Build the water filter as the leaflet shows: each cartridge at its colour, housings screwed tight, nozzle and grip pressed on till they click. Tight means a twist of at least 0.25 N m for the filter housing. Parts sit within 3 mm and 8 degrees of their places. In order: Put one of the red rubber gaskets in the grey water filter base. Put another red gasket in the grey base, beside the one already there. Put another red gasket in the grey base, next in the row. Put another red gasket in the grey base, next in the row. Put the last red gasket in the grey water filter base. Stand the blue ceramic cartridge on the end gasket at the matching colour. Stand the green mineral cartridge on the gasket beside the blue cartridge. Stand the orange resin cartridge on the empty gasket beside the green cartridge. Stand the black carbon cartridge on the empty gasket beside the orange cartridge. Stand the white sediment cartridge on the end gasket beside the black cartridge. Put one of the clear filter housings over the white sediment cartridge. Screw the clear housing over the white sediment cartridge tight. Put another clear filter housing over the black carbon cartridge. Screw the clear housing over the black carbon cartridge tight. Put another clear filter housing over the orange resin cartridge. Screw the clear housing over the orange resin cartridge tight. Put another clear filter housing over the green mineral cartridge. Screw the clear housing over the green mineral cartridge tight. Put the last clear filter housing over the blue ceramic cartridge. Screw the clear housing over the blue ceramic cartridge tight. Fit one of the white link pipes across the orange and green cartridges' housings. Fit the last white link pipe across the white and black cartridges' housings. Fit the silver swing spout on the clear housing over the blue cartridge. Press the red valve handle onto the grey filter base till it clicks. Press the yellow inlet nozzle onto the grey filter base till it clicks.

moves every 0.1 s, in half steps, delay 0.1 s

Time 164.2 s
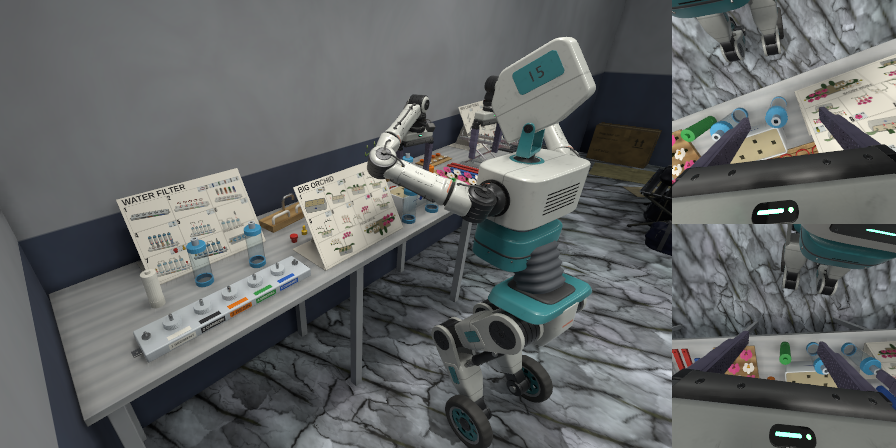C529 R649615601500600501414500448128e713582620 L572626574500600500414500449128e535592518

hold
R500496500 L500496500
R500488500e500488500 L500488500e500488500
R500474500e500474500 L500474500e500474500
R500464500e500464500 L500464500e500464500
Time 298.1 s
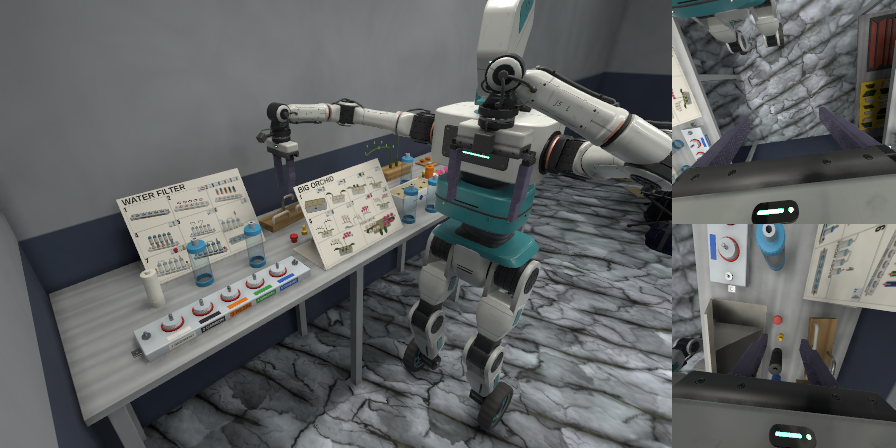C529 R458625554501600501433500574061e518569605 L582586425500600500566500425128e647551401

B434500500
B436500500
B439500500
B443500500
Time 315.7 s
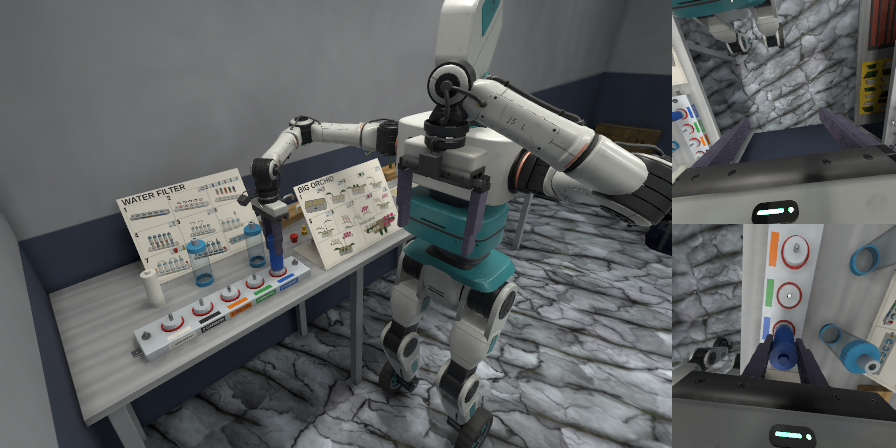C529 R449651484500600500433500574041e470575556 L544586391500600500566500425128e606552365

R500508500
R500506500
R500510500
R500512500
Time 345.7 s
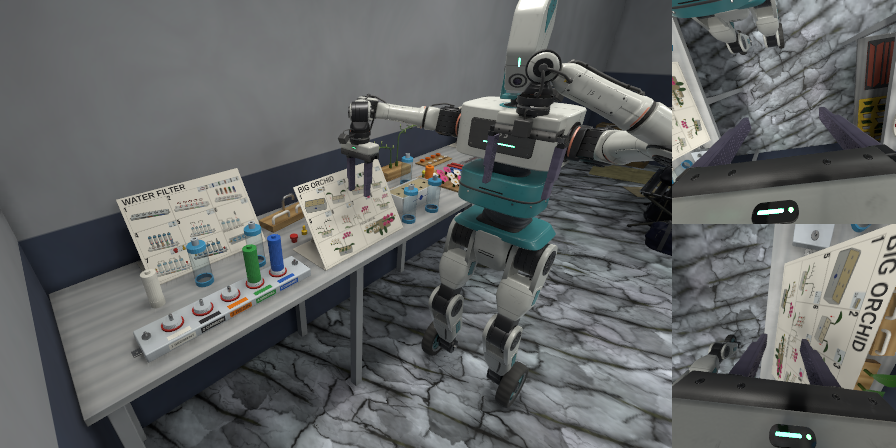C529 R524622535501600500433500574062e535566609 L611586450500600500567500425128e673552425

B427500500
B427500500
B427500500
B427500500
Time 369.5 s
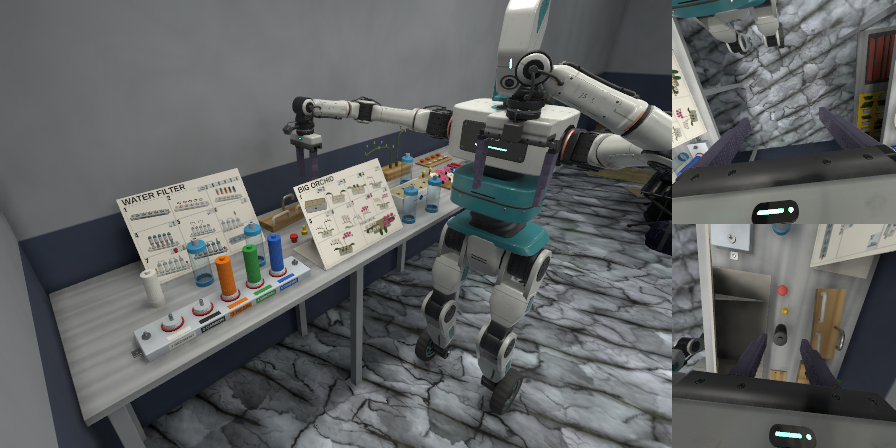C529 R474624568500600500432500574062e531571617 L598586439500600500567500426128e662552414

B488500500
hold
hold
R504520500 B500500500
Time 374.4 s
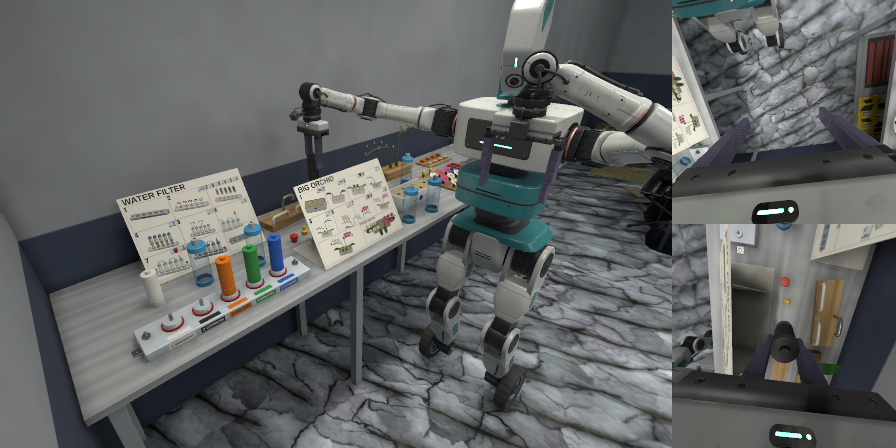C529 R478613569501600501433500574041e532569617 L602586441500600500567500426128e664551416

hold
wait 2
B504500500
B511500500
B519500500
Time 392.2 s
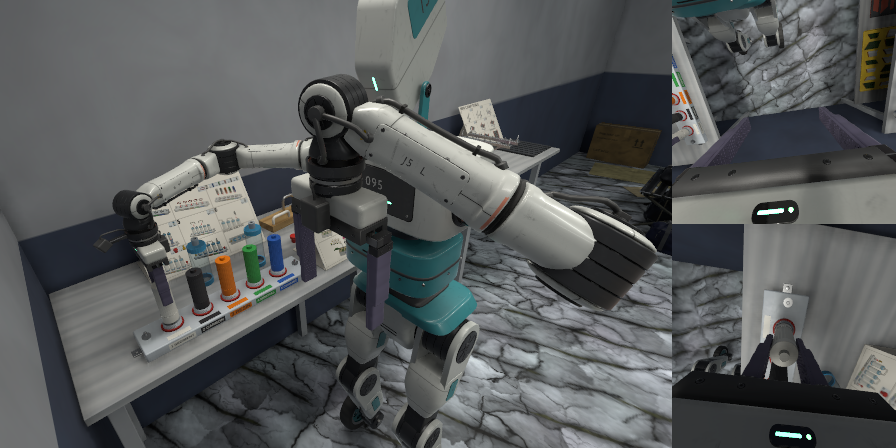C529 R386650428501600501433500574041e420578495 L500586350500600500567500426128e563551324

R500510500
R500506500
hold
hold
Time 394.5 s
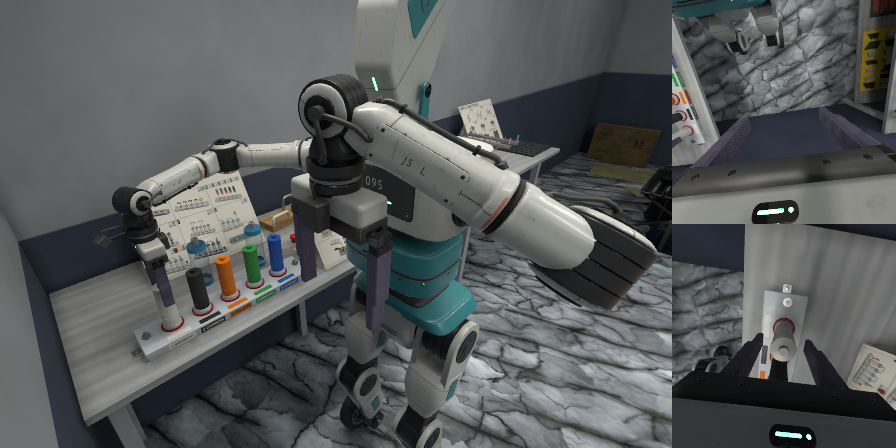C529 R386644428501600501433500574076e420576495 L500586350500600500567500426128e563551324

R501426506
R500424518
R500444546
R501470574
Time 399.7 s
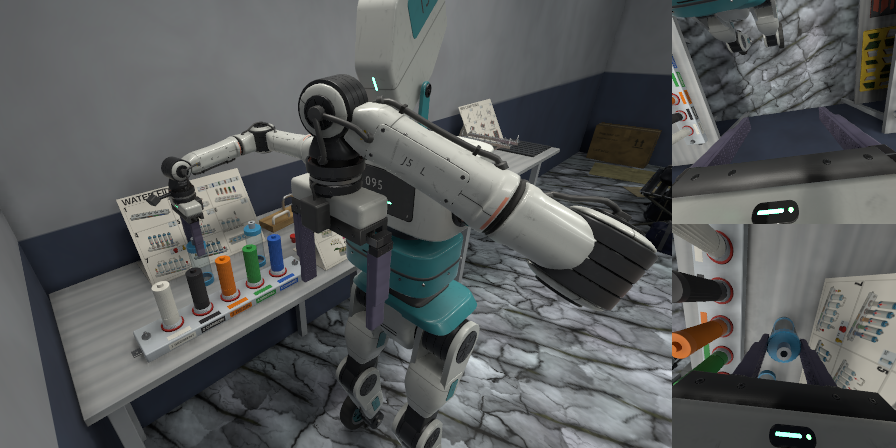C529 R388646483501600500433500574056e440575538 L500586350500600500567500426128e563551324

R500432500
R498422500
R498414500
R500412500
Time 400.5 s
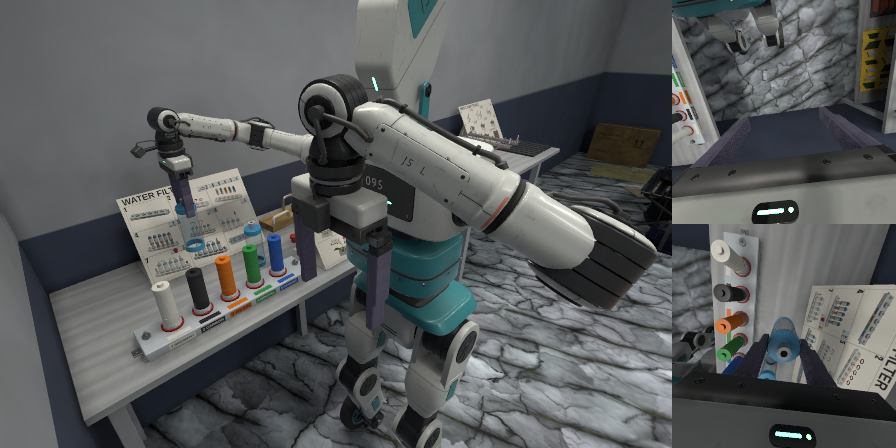C529 R388611482501600500433500574056e435570532 L500586350500600500567500426128e563551324

R500448434
R498472420
R497488414
R497496412e477478442
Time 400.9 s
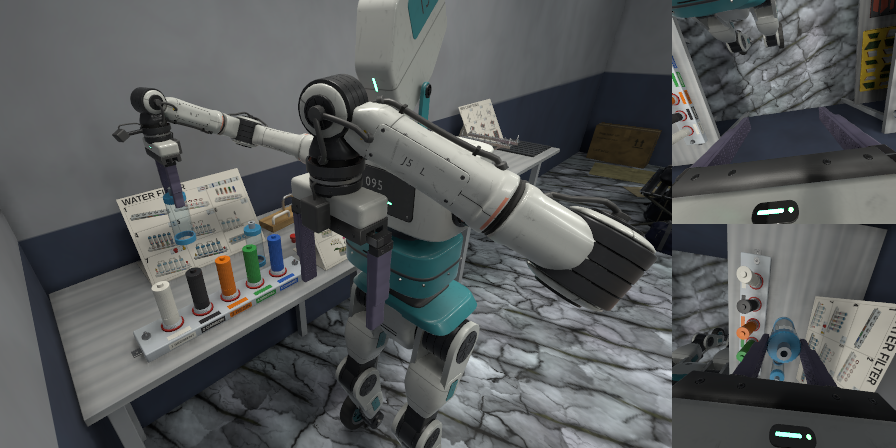C529 R387601467501600501433500574056e428565519 L500586350500600500567500426128e562551324

R499500411
R497498410e482478438
R497500412e486474435
R498498416e488478435
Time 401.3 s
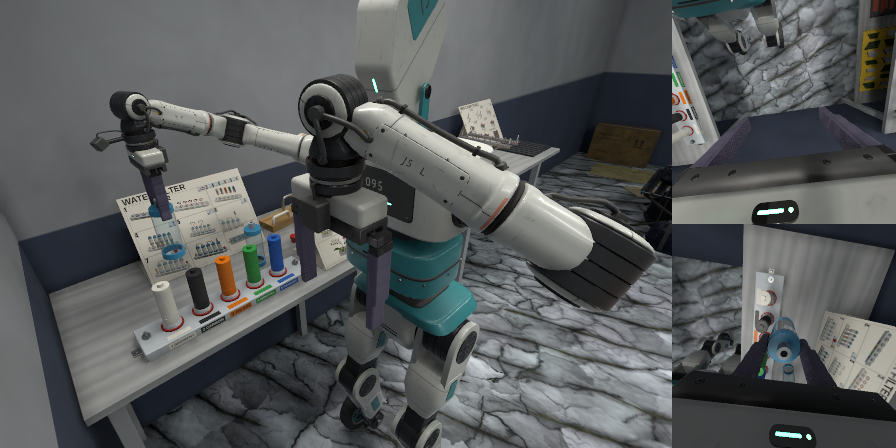C529 R387601447501600501433500574056e424560504 L500586350500600500567500426128e562552324

R499500424e490486439
R498502436
R498504448
R496512468
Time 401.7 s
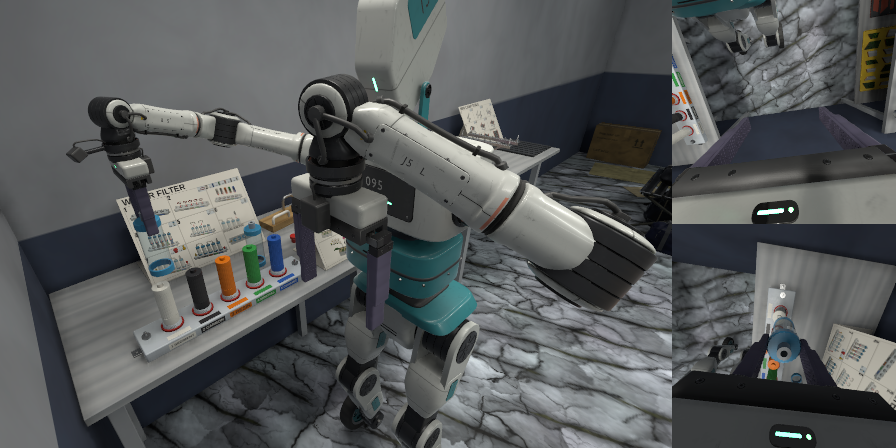C529 R386601431501600501433500574056e422557492 L500586350500600500567500426128e562551324

R499520488
R500514498
hold
hold
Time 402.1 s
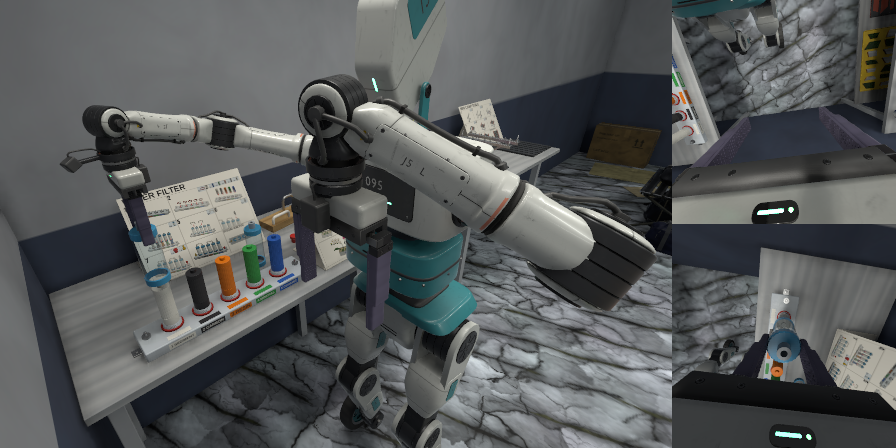C529 R386604428501600500433500574056e422559491 L500586350500600500567500426128e562551324

hold
R500500502
hold
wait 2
R500508498
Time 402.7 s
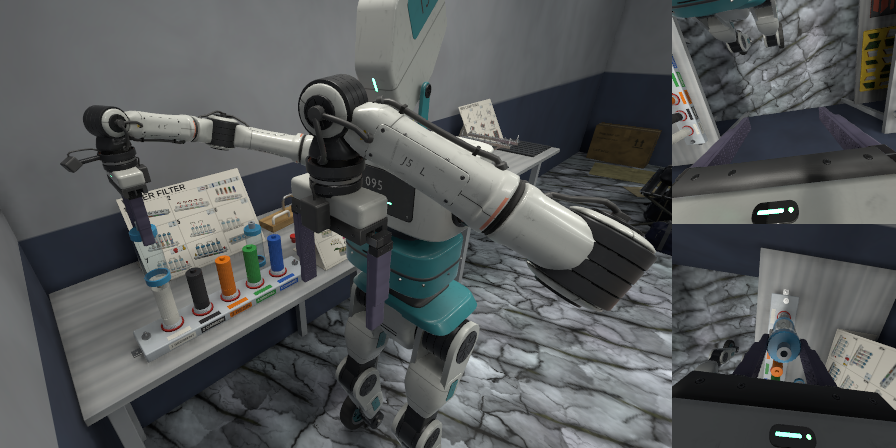C529 R386604428501600500433500574056e422559491 L500586350500600500567500426128e562551324

R500516496
R498522498
R498526500
R500532500
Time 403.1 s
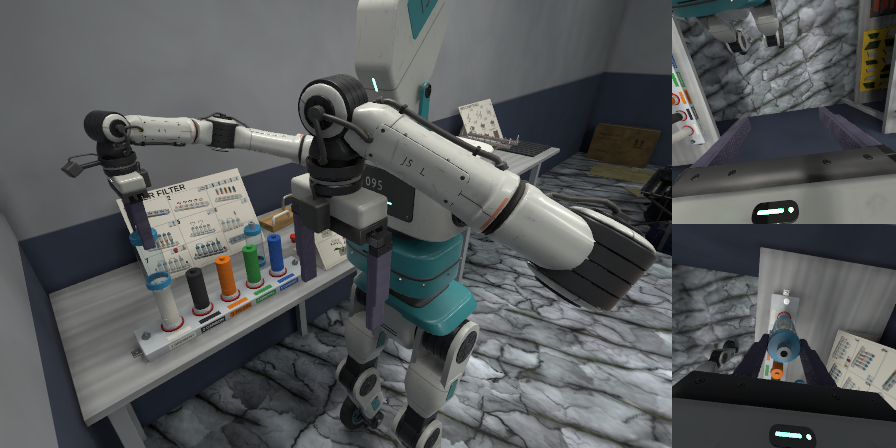C529 R386608428501600501433500574056e421561492 L500586350500600500567500426128e562551324

R500538500
R500544500
R500546500
R500546500
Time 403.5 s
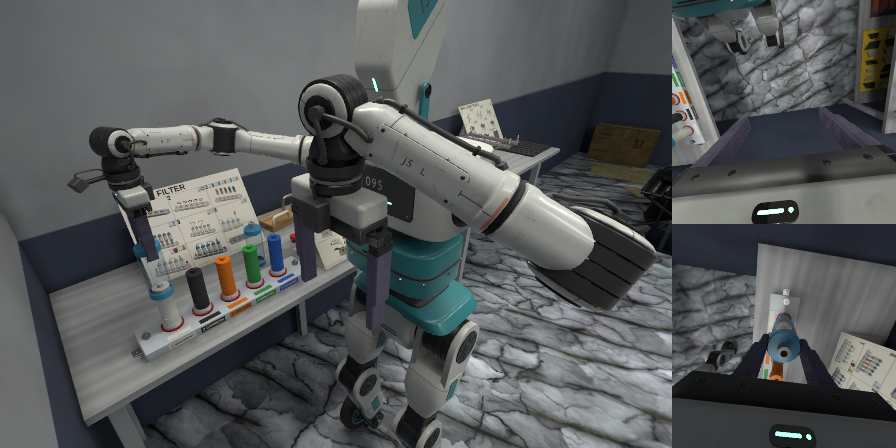C529 R386617427501600501433500574056e421565493 L500586350500600500567500426128e562551324

R500546500
R500544500
R500540500
R502536500
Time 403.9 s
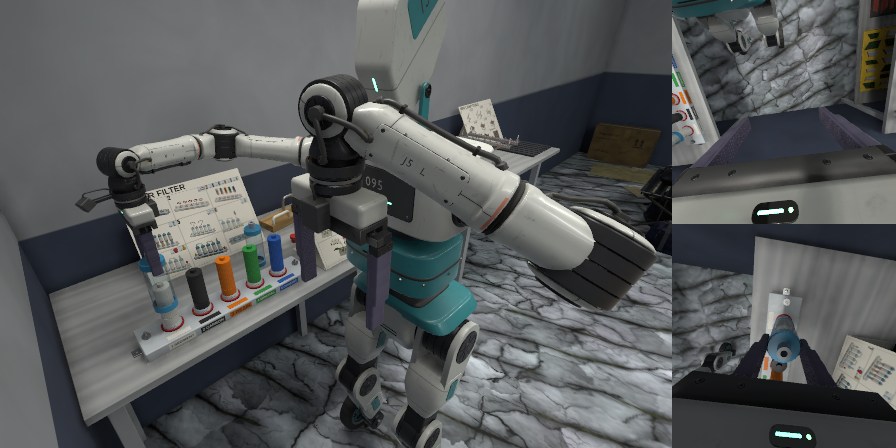C529 R386627428501600501433500574056e420569494 L500586350500600500567500426128e562551324

R502532500
R500524500
R500518500
R500510500
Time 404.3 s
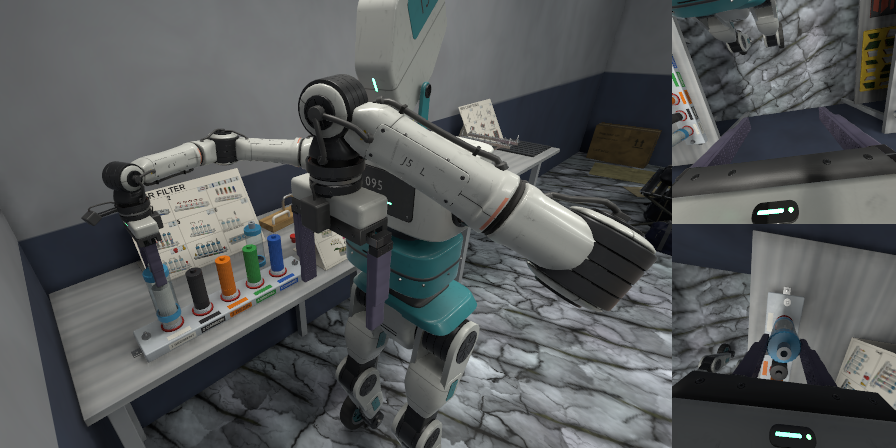C529 R386634427501600500433500574056e420571495 L500586350500600500567500426128e562551324

hold
R500500500
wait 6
R500502500
R500506502
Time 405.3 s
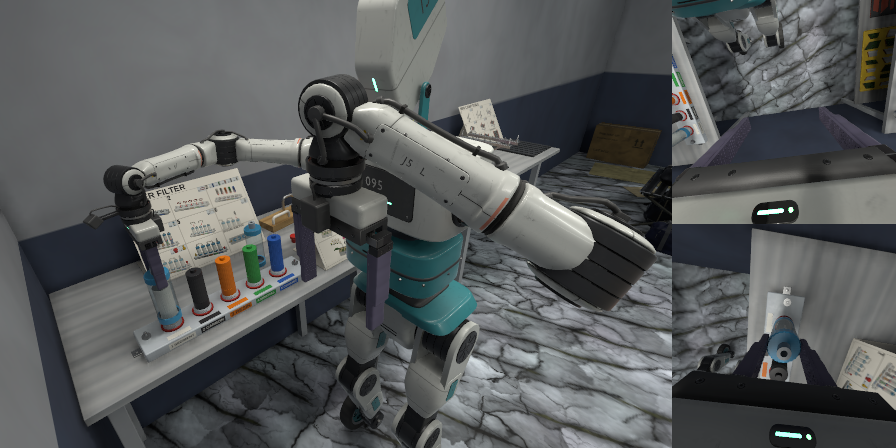C529 R386635427501600500433500574056e420571495 L500586350500600500567500426128e562551324

R500508502
R500508500
R500508500
R500508500
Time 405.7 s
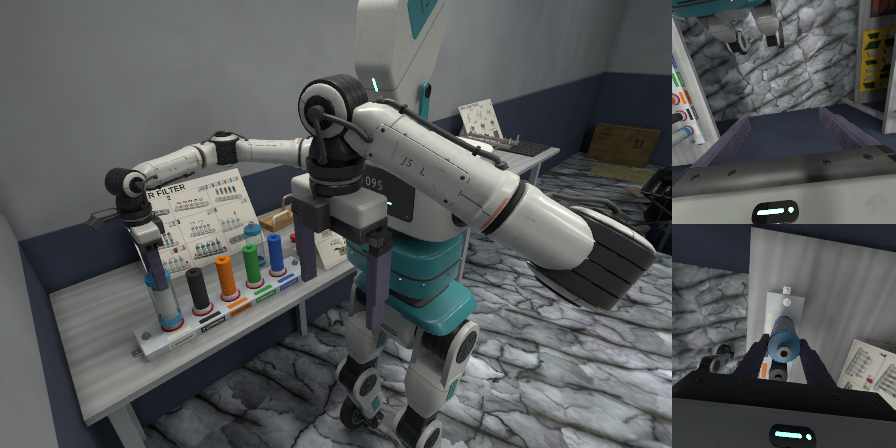C529 R386637428501600500433500574056e420572495 L500586350500600500567500426128e562551324

R500508500
R500508500
hold
hold
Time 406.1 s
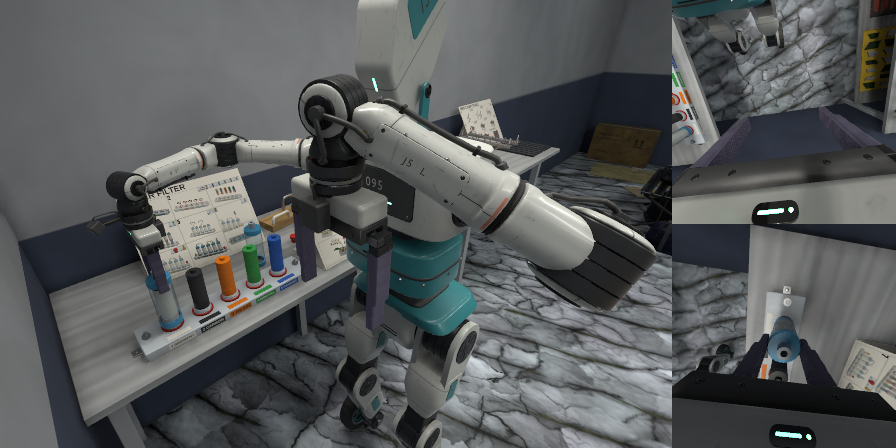C529 R386638428501600501433500574056e420572495 L500586350500600500567500426128e562551324

hold
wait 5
R500502500500512500506
R500504500500522500500
R500504500500524500500
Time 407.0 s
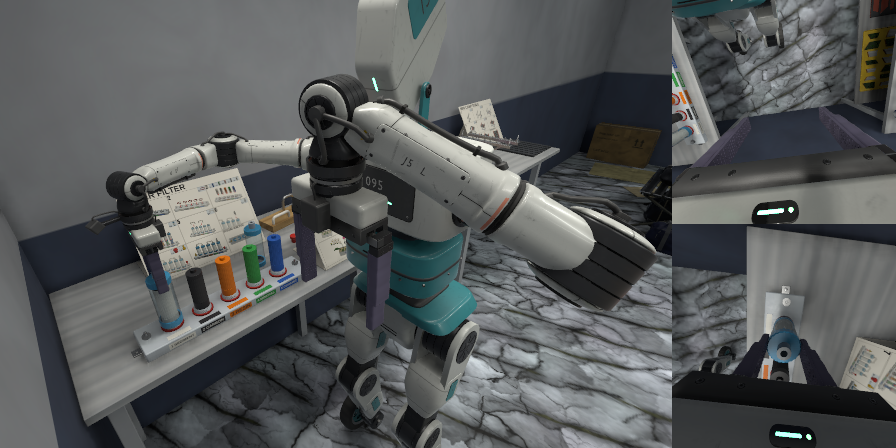C529 R386638428501600501439500579056e420572495 L500586350500600500567500426128e562551324

R500504500500528500500
R498504500500546500500
R498504500500568500500e500494500
R498504500500582500500
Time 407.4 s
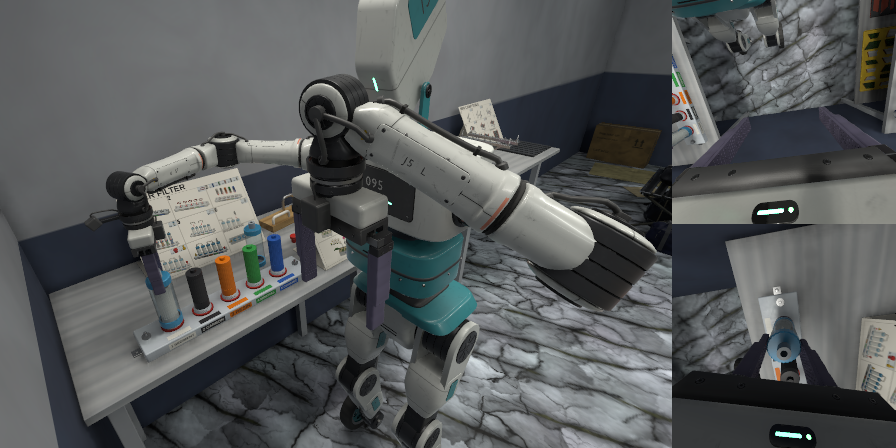C529 R386639428501600500471500596056e420572495 L500586350500600500567500426128e563551324

R500504500500590500500
R500504500500594500500
R500504500500594500500
R500504500500594500500
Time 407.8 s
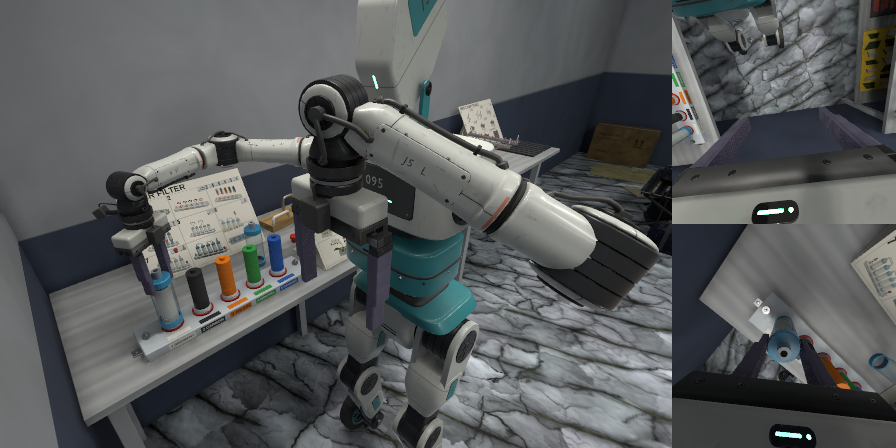C529 R386639428501600500540500592056e420572495 L500586350500600500567500426128e563551324

R500504500500594500500
R498504500500594500500e500494498
R498504500500594500500
R498504500500588500500
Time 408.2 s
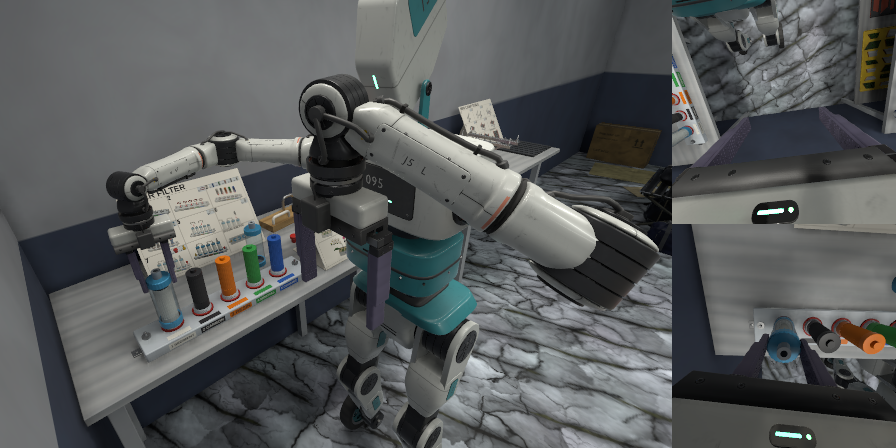C529 R386639428500600499590500543056e420571495 L500586350500600500567500426128e563551324

R498504500500580500500
R498502500500570500500
R500502500500556500500
R500502500500532500500
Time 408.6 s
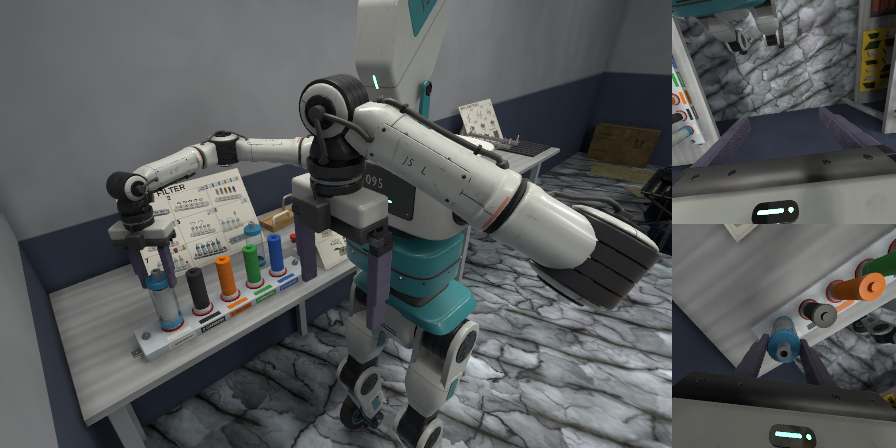C529 R386639429500600499600500491056e420572495 L500586350500600500567500426128e563551324

hold
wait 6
R498504500500500500515
hold
hold
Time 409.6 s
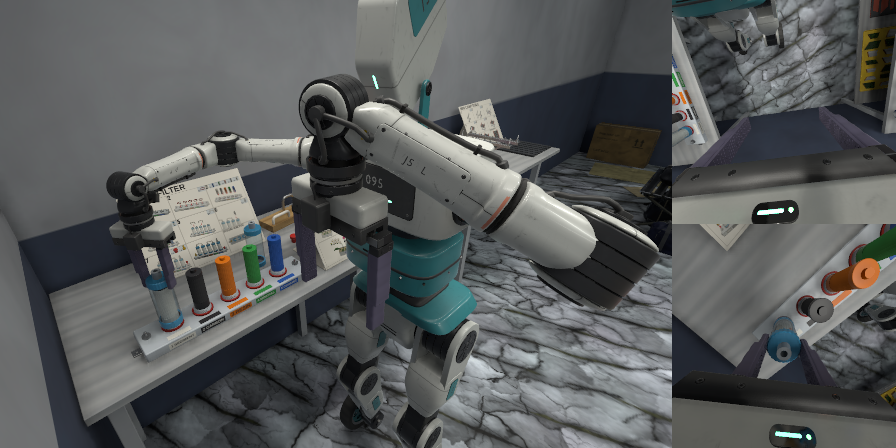C529 R386639429500600499599500486065e420572495 L500586350500600500567500426128e563551324

R500502500
hold
hold
hold
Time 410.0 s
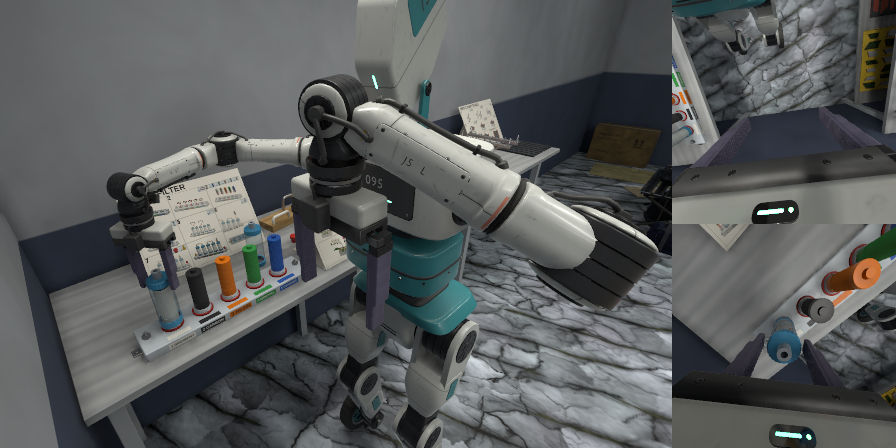C529 R386639429500600499599500486071e420572495 L500586350500600500567500426128e563551324

hold
R500500500500478500500
R500500500500454500500
R500500500500434500500
R500500498500422500500
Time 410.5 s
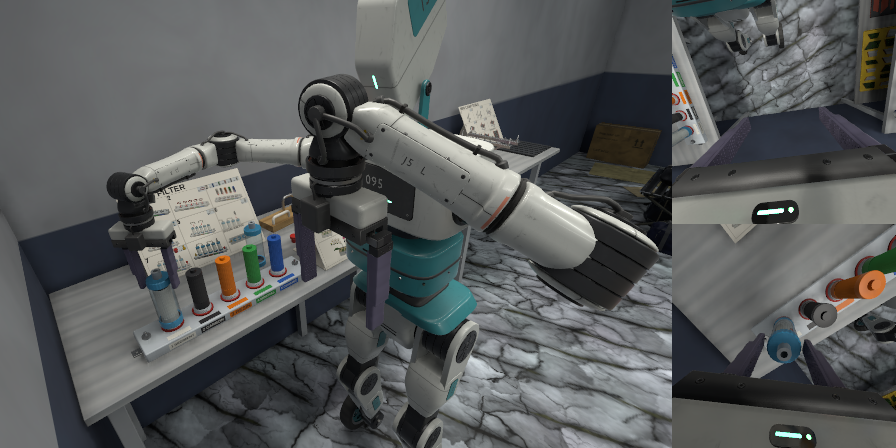C529 R386639429500600499599500510071e420572495 L500586350500600500567500426128e563551324

R500500500500412500500
R500502500500404500500
R500502500500402500500
R500500500500402500500
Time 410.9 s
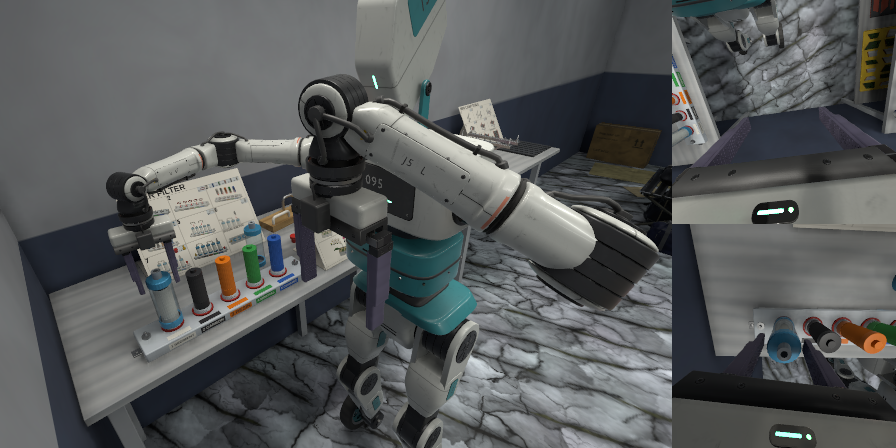C529 R386639428501600499570500572071e420573495 L500586350500600500567500426128e563551324

R500498500500402500500
R500500500500402500500e500494500
R500500500498402500500
R500500500498402500500
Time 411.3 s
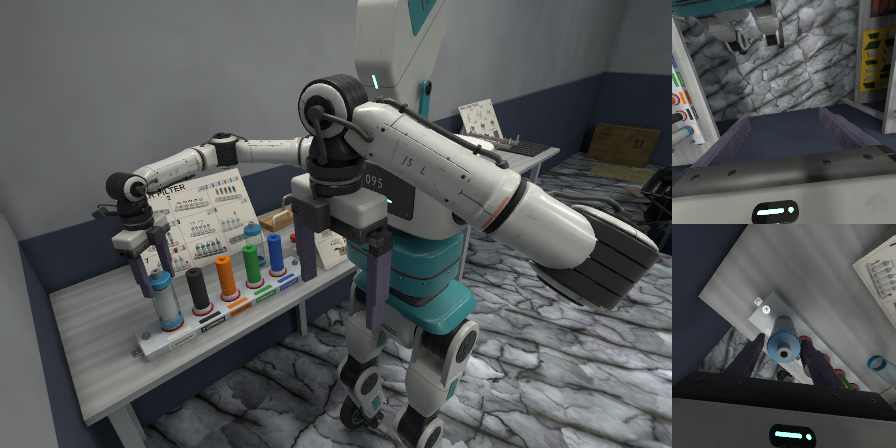C529 R386639428501600500501500600071e420572495 L500586350500600500567500426128e563550324

R498502500500402502500
R498500500500402502500
R500500500500402500500
R500500500500404500500
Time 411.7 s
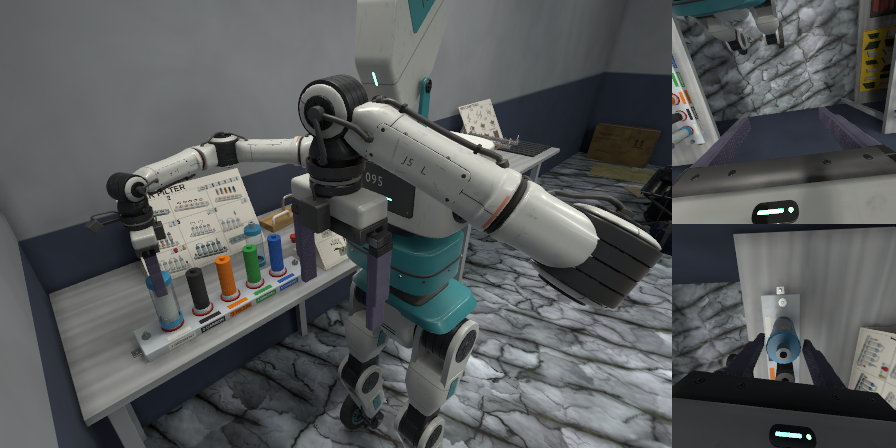C529 R386639428500600500432500574071e420573495 L500586350500600500567500426128e563550324

R500500500500404500500
R502500500500402500500
R500500500500402500500
R500500500500402500500
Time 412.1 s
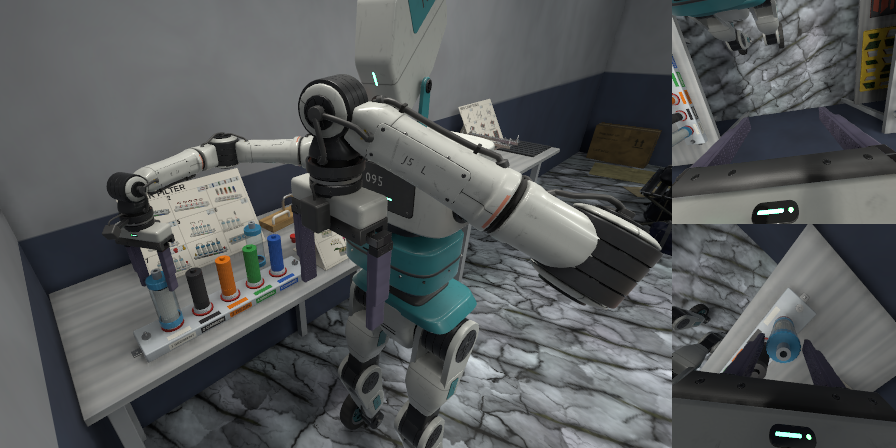C529 R386639427500600501400500507071e420573495 L500586350500600500567500426128e563550324

R500500500500402500500e500494498 Le500500502
R500500500500402500500e500492498
R500498500500402500500
R500498500500402500500
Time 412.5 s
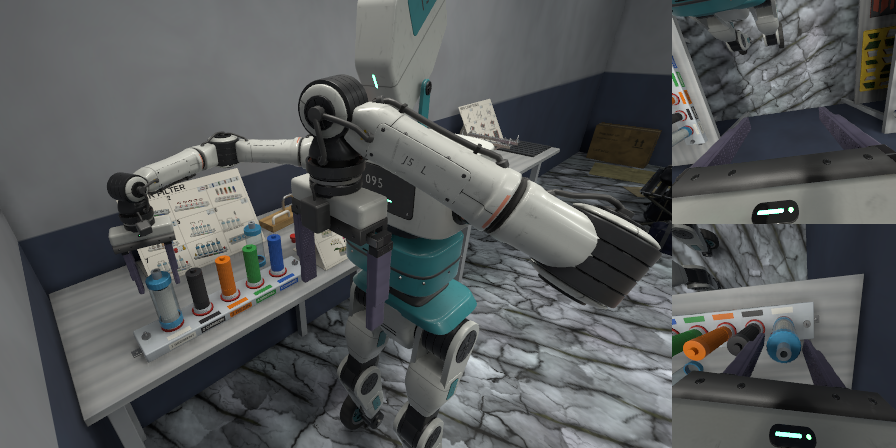C529 R387639428499600500422500437071e420572495 L500586350500600500567500426128e563551324

R500500500500402500500
R500502500500402500500
R500502500502402500500
R500500500502402500500
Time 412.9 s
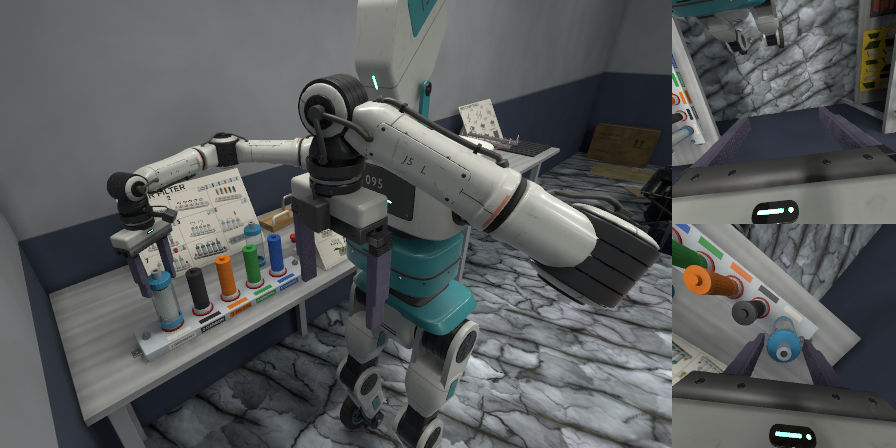C529 R387639428499600500487500401071e420573495 L500586350500600500567500426128e563551324

R500500500500402500500
R500500500500406500500
R500500500500414500500
R500500500500426500500e500494498
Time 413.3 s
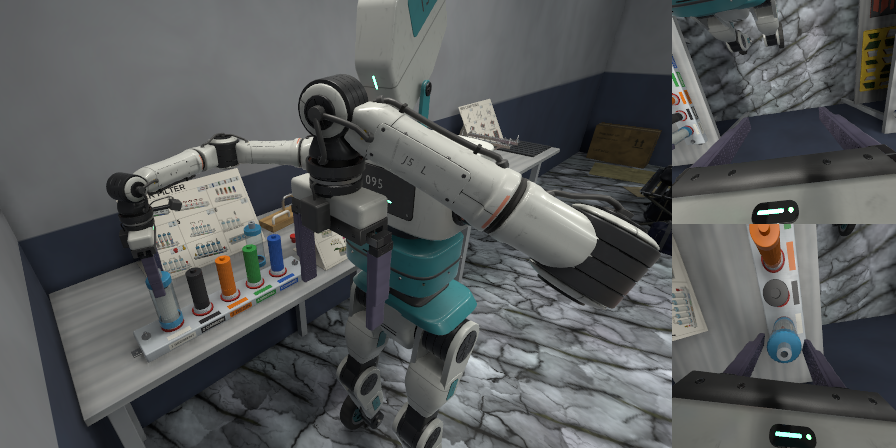C529 R387639428499600500557500418071e420574495 L500586350500600500567500426128e563551324

R500500500500456500500
hold
hold
hold
